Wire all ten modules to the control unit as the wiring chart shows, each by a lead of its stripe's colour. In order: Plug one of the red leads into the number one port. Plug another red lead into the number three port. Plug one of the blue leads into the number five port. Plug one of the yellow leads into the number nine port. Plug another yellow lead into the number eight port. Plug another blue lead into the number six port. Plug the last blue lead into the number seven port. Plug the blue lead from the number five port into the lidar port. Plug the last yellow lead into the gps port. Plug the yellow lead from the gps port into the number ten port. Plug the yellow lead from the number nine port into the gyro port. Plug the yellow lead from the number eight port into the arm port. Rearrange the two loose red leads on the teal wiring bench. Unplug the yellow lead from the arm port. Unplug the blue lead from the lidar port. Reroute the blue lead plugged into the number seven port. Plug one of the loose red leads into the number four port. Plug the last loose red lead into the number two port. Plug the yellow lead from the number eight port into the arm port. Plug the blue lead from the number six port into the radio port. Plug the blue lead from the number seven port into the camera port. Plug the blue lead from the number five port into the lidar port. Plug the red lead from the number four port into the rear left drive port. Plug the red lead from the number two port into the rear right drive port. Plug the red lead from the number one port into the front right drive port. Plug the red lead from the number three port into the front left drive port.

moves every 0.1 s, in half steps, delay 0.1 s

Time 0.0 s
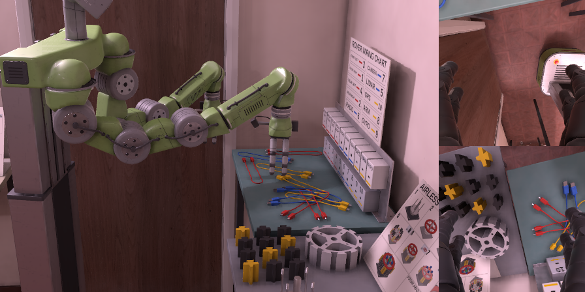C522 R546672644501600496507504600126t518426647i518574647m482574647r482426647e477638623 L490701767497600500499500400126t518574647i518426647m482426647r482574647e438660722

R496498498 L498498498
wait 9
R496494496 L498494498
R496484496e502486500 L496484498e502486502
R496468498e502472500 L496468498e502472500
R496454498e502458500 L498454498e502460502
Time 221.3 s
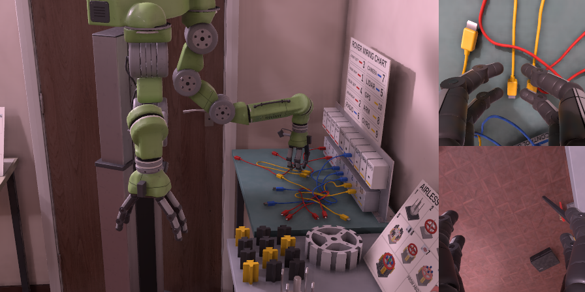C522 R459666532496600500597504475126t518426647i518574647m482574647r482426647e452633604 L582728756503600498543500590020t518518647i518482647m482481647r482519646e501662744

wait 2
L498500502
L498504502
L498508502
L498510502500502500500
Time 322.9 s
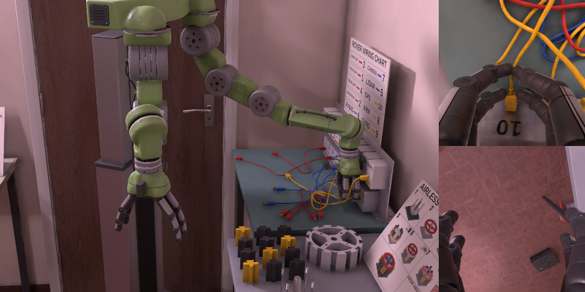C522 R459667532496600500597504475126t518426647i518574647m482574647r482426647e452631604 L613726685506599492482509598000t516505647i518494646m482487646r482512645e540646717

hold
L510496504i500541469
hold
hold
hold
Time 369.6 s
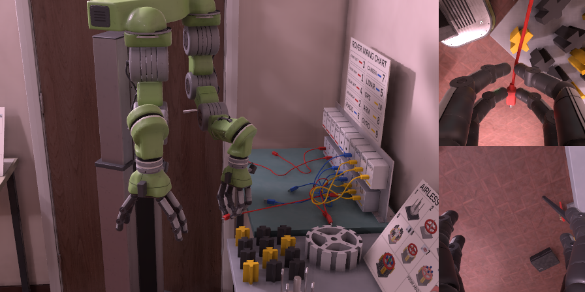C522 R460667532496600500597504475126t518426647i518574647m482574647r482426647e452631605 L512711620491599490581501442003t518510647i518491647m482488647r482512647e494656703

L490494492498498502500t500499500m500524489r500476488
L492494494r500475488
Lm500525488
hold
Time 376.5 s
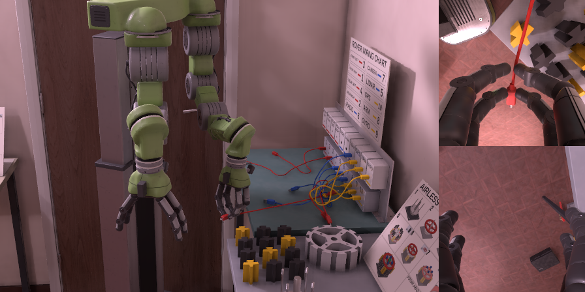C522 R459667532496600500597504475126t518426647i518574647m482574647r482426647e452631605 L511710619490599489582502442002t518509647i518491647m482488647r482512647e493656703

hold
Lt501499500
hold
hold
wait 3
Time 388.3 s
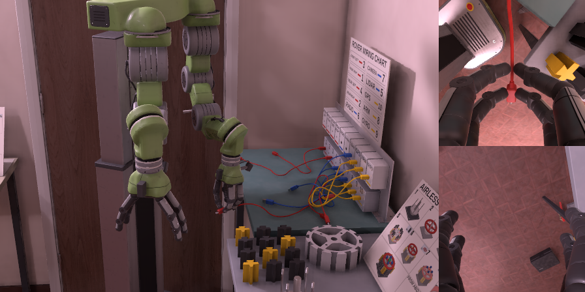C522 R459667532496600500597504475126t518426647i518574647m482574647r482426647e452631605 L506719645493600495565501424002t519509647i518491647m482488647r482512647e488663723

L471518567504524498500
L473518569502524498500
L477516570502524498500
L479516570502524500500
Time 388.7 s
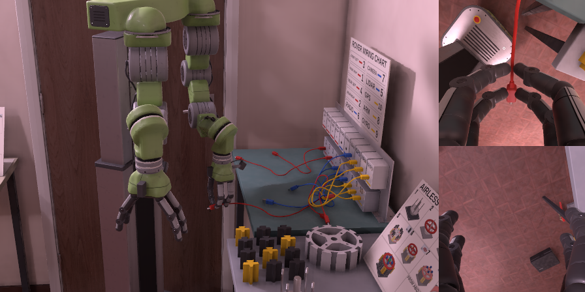C522 R459667532496600500597504475126t518426647i518574647m482574647r482426647e452631604 L500723661495600497549500413002t519509647i518491647m482488647r482512647e483666741

L479514568502524500500
L481512566502524500500
L483510556500520500500
L487510546500516500500
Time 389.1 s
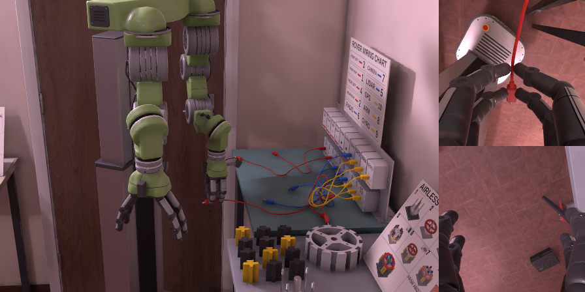C522 R459666532496600500597504475126t518426647i518574647m482574647r482426647e452631604 L495726674495600499533500406002t519509647i518491647m482488647r482512647e480667754

L491506532502512498500
L494504520502508500500
L498502510
L500500504500500500500
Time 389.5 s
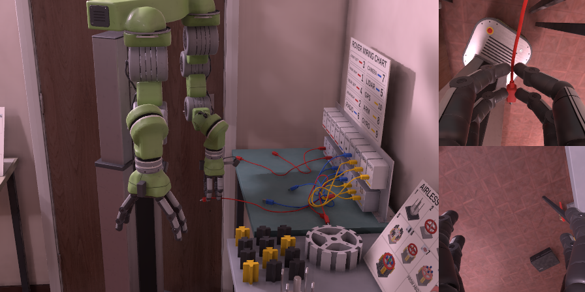C522 R459667532496600500597504475126t518426647i518574647m482574647r482426647e452631604 L493727679495600500527501404002t519509647i518491647m482488647r482512647e479666758

hold
hold
L498500504
hold
hold
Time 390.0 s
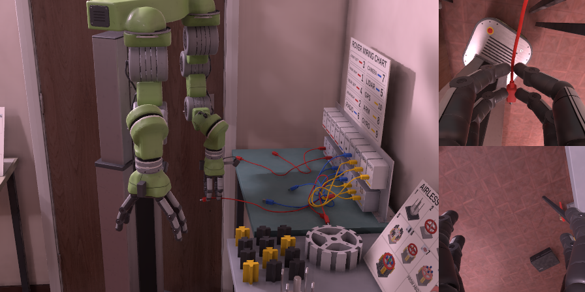C522 R459667532496600500597504475126t518426647i518574647m482574647r482426647e452631604 L493727679496600500527501404002t519509647i518491647m482488647r482512647e479666758

hold
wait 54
L500500504t500494500i500505500m500512495r500488495
L498500508m500505499r500495499
L496502514500502500500t500494499i500505500m500503499r500497499
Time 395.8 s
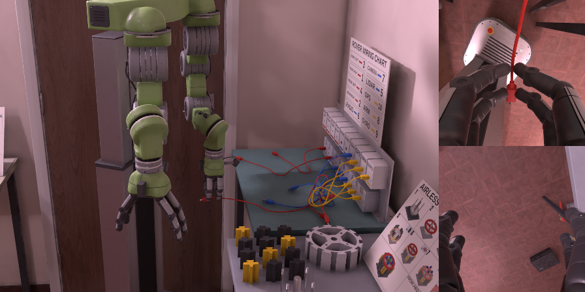C522 R459667532496600500597504475126t518426647i518574647m482574647r482426647e452631604 L493727679496600499527501404000t519507648i518491647m482488647r482512647e479666759

L496504520t500493499i500508499m500503499r500497499
L496504526500504498500t500496499r500497499
L495506530500504498500t500490495i500513494m500513495r500487495
L491506530500504498500t500477487i500530482m500531484r500470484
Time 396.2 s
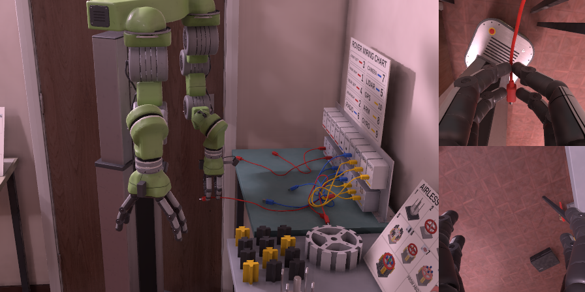C522 R459667532496600500597504475126t518426647i518574647m482574647r482426647e452631604 L493727682496600500526501403000t519507649i518492649m482486648r482513648e478666762

L489506530500506498500t500467478i500542468m500543471r500457471
L484506526t500466477i500544465m500545468r500455468
L484506520500504500500
L484504514500504500500
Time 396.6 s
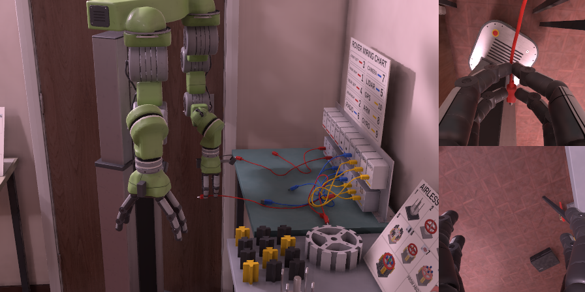C522 R459667532496600500597504475126t518426647i518574647m482574647r482426647e452631604 L490729689498600500522500403000t519505648i518494648m482488647r482511647e478664769

L482502510i500543466
L482502508500502500500
L484502506
L488502506500502500500
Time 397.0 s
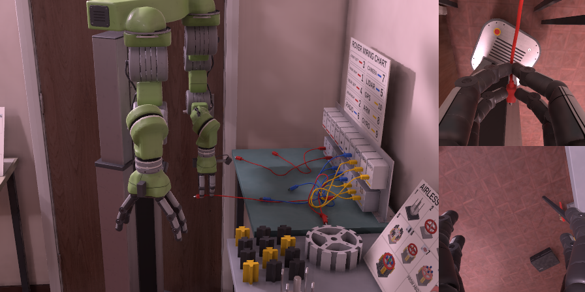C522 R459667532496600500597504475126t518426647i518574647m482574647r482426647e452631604 L487730690498600500520500402000t519505648i518494648m482488647r482511647e479664771

L490500504
L492500504
hold
hold
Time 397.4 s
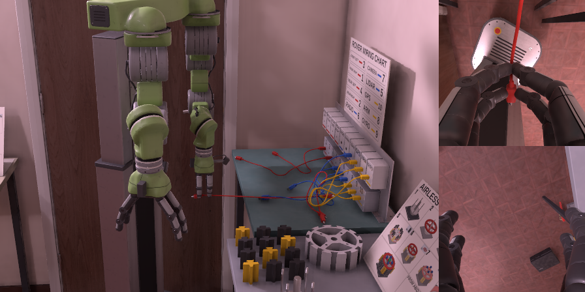C522 R459667532496600500597504475126t518426647i518574647m482574647r482426647e452631604 L485730691498600500519501402000t519505648i518494648m482488647r482511647e480664772

hold
hold
hold
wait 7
L502498500
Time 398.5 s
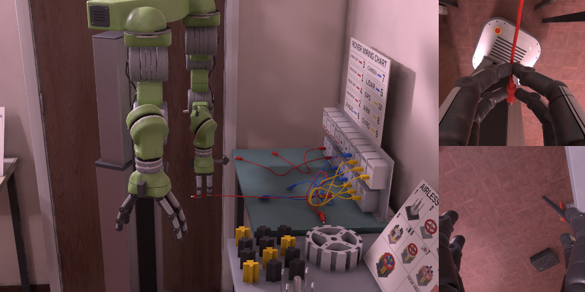C522 R459667532496600500597504475126t518426647i518574647m482574647r482426647e452631604 L485730691498600500519501402000t519505648i518494648m482488647r482511647e480664772

L506498498500498500500
L516496496500494500500
L526494492500492500500
L538492485498488500500
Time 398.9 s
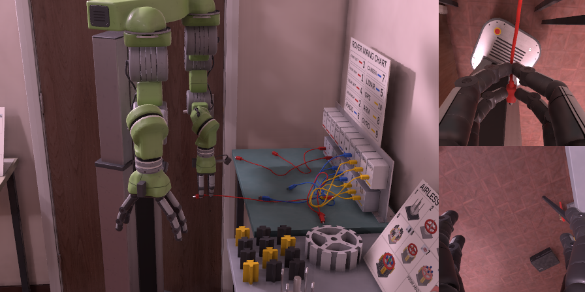C522 R459666532496600500597504475126t518426647i518574647m482574647r482426647e452631604 L488729690498600500522501402000t519505648i518494648m482488647r482511647e479664771

L546492479500484500500
L551492471500476500500
L553492465500470500500
L549490459500466498500
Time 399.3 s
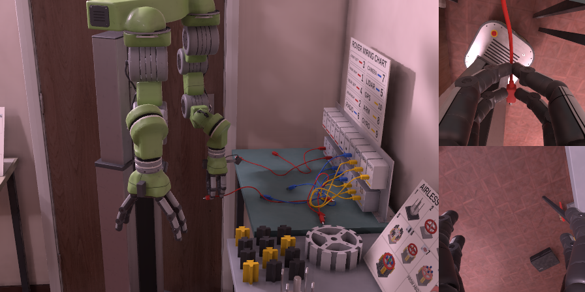C522 R459666532496600500597504475126t518426647i518574647m482574647r482426647e452631604 L498728684497600500536501407000t519505648i518494648m482488647r482511647e476665763

L543492457500466498500
L537492457500464498500
L535490457500464498500
L537490455498464498500
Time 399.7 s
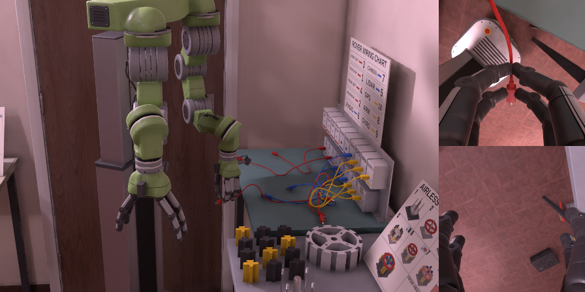C522 R459667532496600500597504475126t518426647i518574647m482574647r482426647e452631604 L510726674498600500561501421000t519505648i518494648m482488647r482511647e480666749

L537492455498464500500
L537494459500464500500
L537492463500464498500
L539494471498464498500
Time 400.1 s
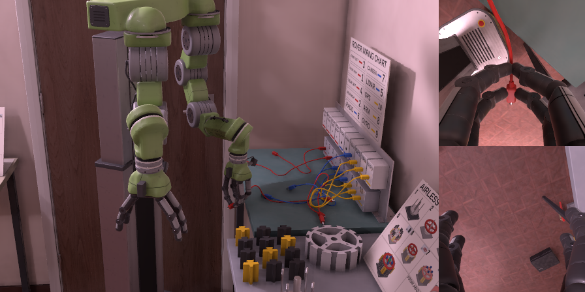C522 R459667532496600500597504475126t518426647i518574647m482574647r482426647e452631604 L519725665498600499580501440000t518505648i518494647m482488647r482511647e485666738

L540498479498464500500
L540500487500464500500
L540502491500464498500
L540504493498464498500
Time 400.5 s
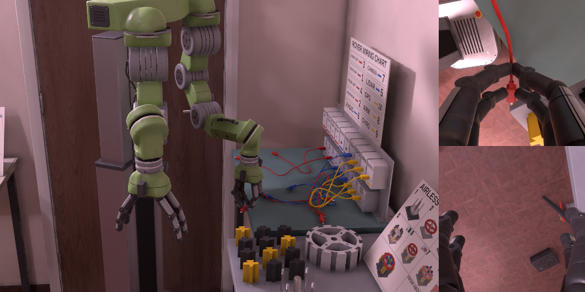C522 R459667532496600500597504475126t518426647i518574647m482574647r482426647e452631605 L529725661498600498593501464000t518505648i518494647m482488647r482511647e488665732

L540504493498464498500
L538502493500464500500
L538502493500464500500
L540502493500464498500
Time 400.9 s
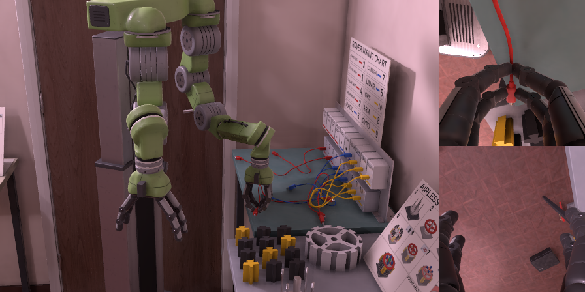C522 R459667532496600500597504475126t518426647i518574647m482574647r482426647e452631604 L538726660499600498599501490000t518505648i518494647m482488647r482511647e492664727

L540504495500466498500
L540510499500466498500
L540518501498464500500
L536522505498468500500
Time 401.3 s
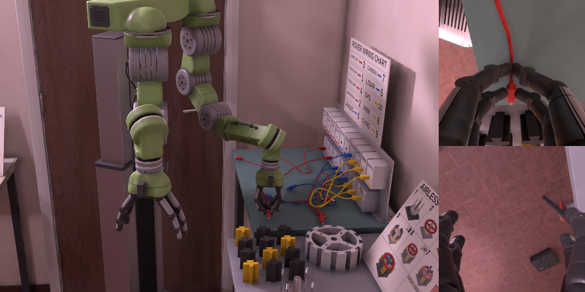C522 R459667532496600500597504475126t518426647i518574647m482574647r482426647e452631605 L548729660499600498599501516000t518505648i518494647m482488647r482511647e497663723

L528522505500476498500
L516520506500486498500
L506512504
L500508502
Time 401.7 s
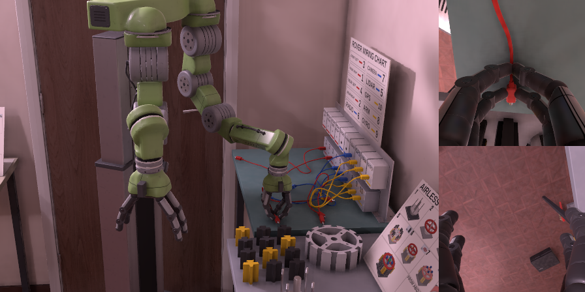C522 R459667532496600500597504475126t518426647i518574647m482574647r482426647e452631605 L552733662500600498596501528000t518505648i518494647m482488647r482511647e499664722

L500506500
L500504502
hold
L498502504
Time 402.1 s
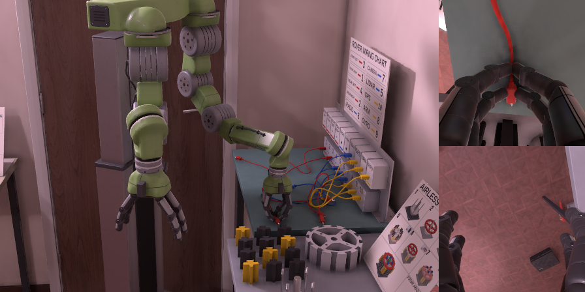C522 R459667532496600500597504475126t518426647i518574647m482574647r482426647e452631605 L552734661500600497596501527000t518505648i518494647m482488647r482511647e499664722

hold
hold
hold
hold
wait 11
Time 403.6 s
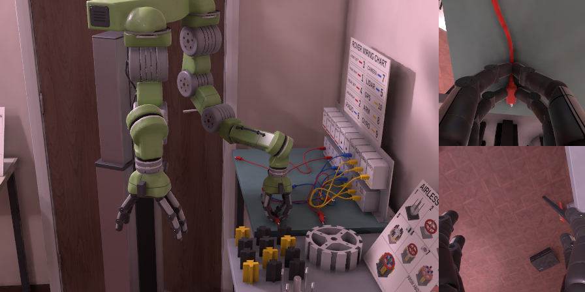C522 R459667532496600500597504475126t518426647i518574647m482574647r482426647e452631605 L552734661500600497596500527000t518505648i518494647m482488647r482511647e499664722

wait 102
Lt500469479i500541469m500543471r500458471
Lt500483488i500526483m500529483r500472484
Lt500503497i500501496m500507496r500494496
Lt500512499i500488499m500495499r500506499
Lt500513500i500486500m500494500r500507500
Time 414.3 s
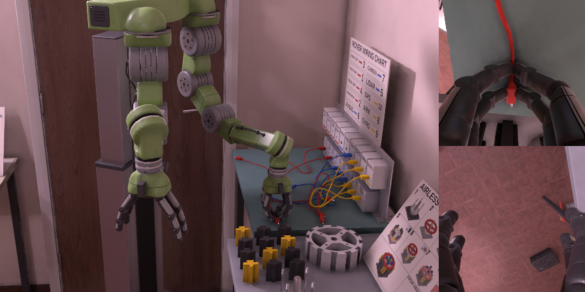C522 R459667532496600500597504475126t518426647i518574647m482574647r482426647e452631605 L552734661500600497596500527000t518507647i518494647m482488647r482512647e499664722

L500500502t500511500i500486501m500493500r500507500
Lt500504500i500495501m500496500r500504500
Lt500499500m500499500r500501500
Lr500499500
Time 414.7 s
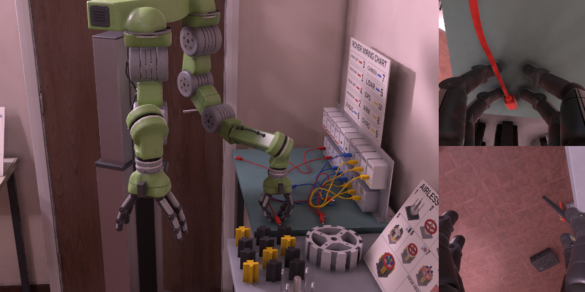C522 R459667532496600500597504475126t518426647i518574647m482574647r482426647e452631605 L552734661500600498596500527023t518520646i518480646m482481647r482519646e499664722

Lt500499500i500501500m500501500
hold
L498496502
L498492502
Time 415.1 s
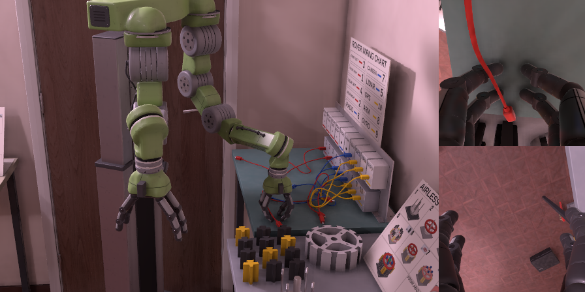C522 R459667532496600500597504475126t518426647i518574647m482574647r482426647e452631605 L552734661500600498596500527020t518518646i518482647m482482647r482518646e499664722

L498486502
L504478500
L516462492500504500500
L534454483500508500500
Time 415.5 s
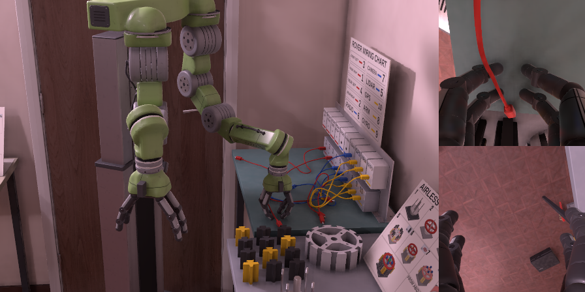C522 R459667532496600500597504475126t518426647i518574647m482574647r482426647e452631605 L553731661500600498596500527020t518518646i518482647m482482647r482518646e500662721

L556456475500510500500
L573466473500510500500
L586478476500510500500
L590490482500510500500
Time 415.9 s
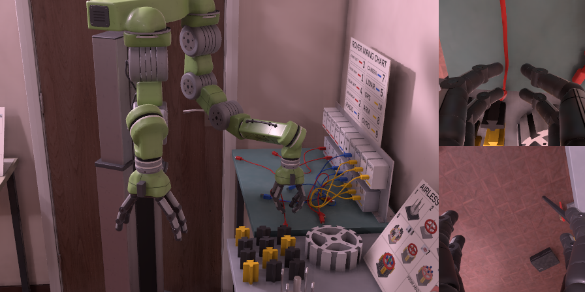C522 R459667532496600500597504475126t518426647i518574647m482574647r482426647e452631605 L566723655500600498598501520020t518518646i518482647m482482647r482518646e511657712

L584498488498508498500
L572502493498506498500
L558510497
L544516499500502498500
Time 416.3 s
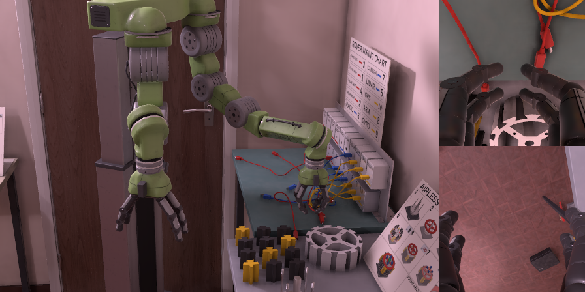C522 R460667532496600500597504475126t518426647i518574647m482574647r482426647e452631605 L583723652499600498599501515020t518518646i518482647m482482647r482518646e523651705

L530522501
L520522504
L514518504498500498500
L508514504
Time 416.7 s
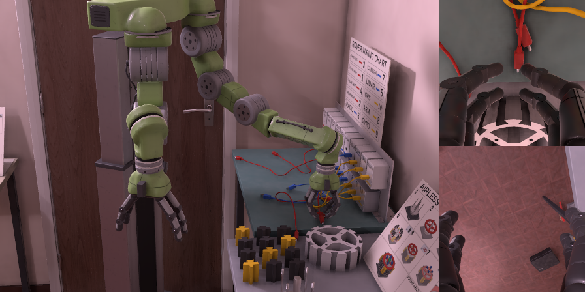C522 R459667532496600500597504475126t518426647i518574647m482574647r482426647e452631605 L589727652499600498599501514020t518518646i518482647m482482647r482518646e528649703

L504508504
L502504502
L500500502
hold
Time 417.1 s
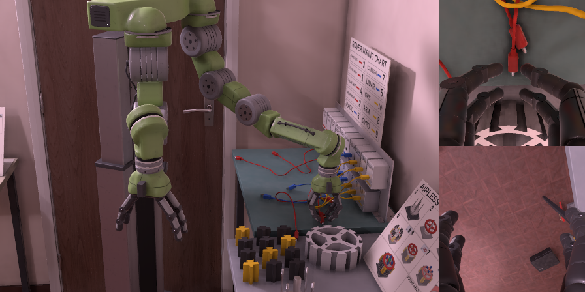C522 R459667532496600500597504475126t518426647i518574647m482574647r482426647e452631605 L590729652500600498599501514020t518518646i518482647m482482647r482518646e528649703

hold
L498500502
L498502502
L498504502
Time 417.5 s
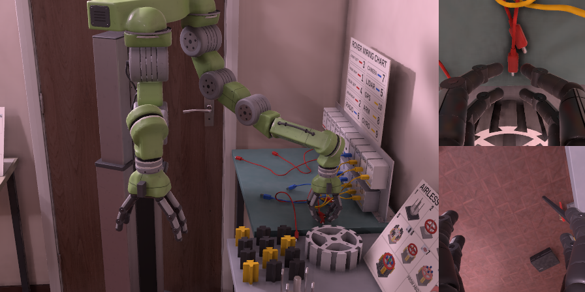C522 R459667532496600500597504475126t518426647i518574647m482574647r482426647e452631605 L590730652500600498599501514020t518518646i518482647m482482647r482518646e528649703

L500506504
L500510504
L498514504
L498512504
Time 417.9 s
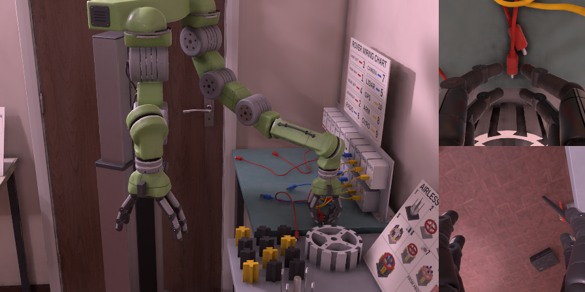C522 R459667532496600500597504475126t518426647i518574647m482574647r482426647e452631605 L591731652500600498599501514020t518518646i518482647m482482647r482518646e529650703

L498508504
L500508504
L500506502500498500500
L500502502
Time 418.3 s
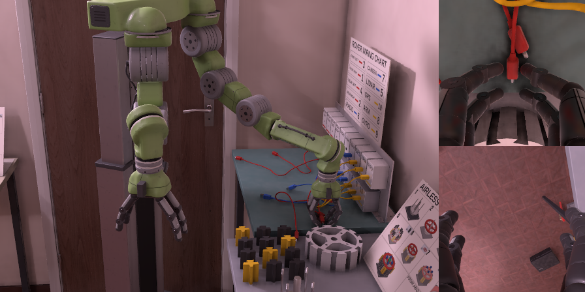C522 R459667532496600500597504475126t518426647i518574647m482574647r482426647e452631605 L591734652500600498599501514020t518518646i518482647m482482647r482518646e529650703

Le498510502
hold
hold
hold
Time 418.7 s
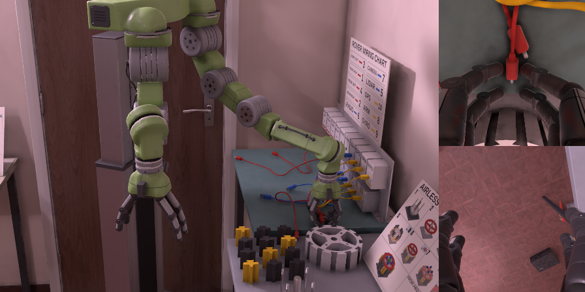C522 R459667532496600500597504475126t518426647i518574647m482574647r482426647e452631605 L591734652500600498599501515020t518518646i518482647m482482647r482518646e529651703

Lt500498500i500503500m500503500r500498500
Lt500495500i500506500m500505500r500496500
Lm500505500r500496500
Lt500495500i500506500m500505500r500495500
Lt501500500i500501500m500504500r500495500
Lt500489495i500517492m500515493r500485493
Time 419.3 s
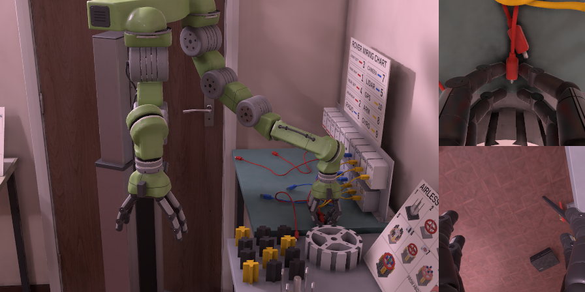C522 R459667532496600500597504475126t518426647i518574647m482574647r482426647e452631605 L591734652500600498599501515011t518513647i518486647m482487647r482513646e529650703

Lt500479489i500532482m500528483r500472484
Lt500475486i500536477m500531479r500470480
Li500534479m500526483r500475484
Lt500474486i500535478m500527483r500474483
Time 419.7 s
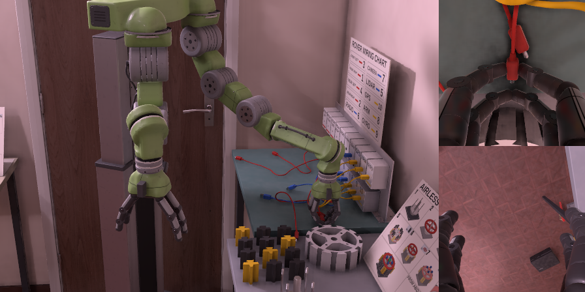C522 R459667532496600500597504475126t518426647i518574647m482574647r482426647e452631605 L591734652500600498599501515007t519512646i518489646m482495643r482505643e529651703

Lt500474485i500537476m500528481r500472482
Lm500529481
hold
L498496502500500498500
L500492502500498498500
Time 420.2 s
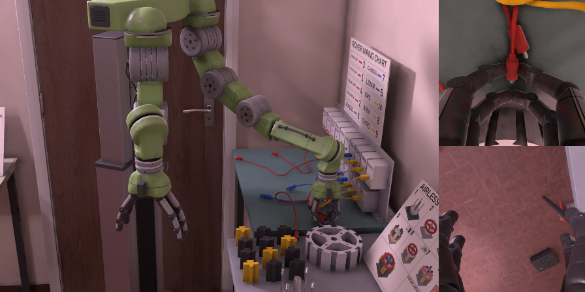C522 R459667532496600500597504475126t518426647i518574647m482574647r482426647e452631605 L591734652500600498599500515007t519512645i518488646m482496643r482505643e529651703

L504484504500494496500
L508480504500490494500
L516484506500488492500
L526488506502484488500
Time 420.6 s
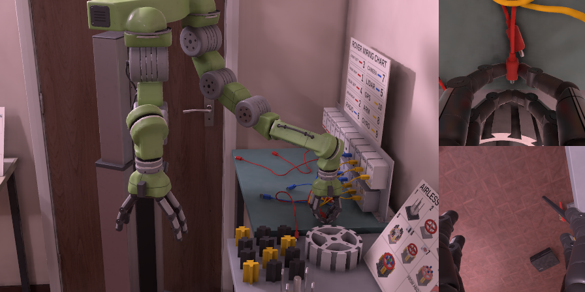C522 R459667532496600500597504475126t518426647i518574647m482574647r482426647e452631605 L593731653503600498598497520007t519512645i518488646m482496643r482505643e528651703

L534494507502482486500
L536496507502482486500t500475486m500528482
L534500507502482486500
L530506507504482486500
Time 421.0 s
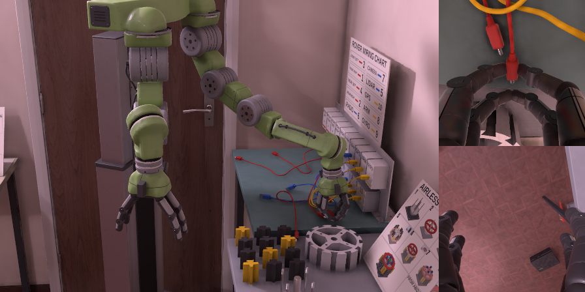C522 R459667532496600500597504475126t518426647i518574647m482574647r482426647e452631605 L601730654513599500594488532007t519512645i518488646m482496643r482505643e529650703

L524510508504486488500
L520510506502490492500i501536477r500473483
L512508504500494496500
L506504502500496496500
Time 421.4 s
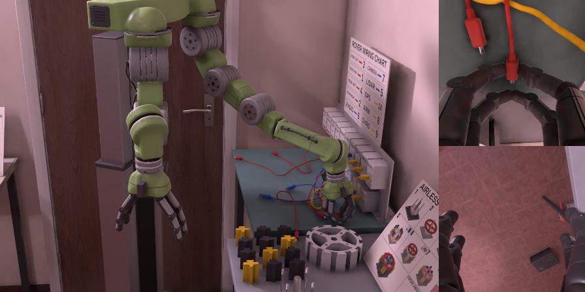C522 R459667532496600500597504475126t518426647i518574647m482574647r482426647e452631605 L607732656519598504589481541007t519512645i518488646m482496643r482505643e532647700

L500502504
hold
hold
Li501536477m500527482
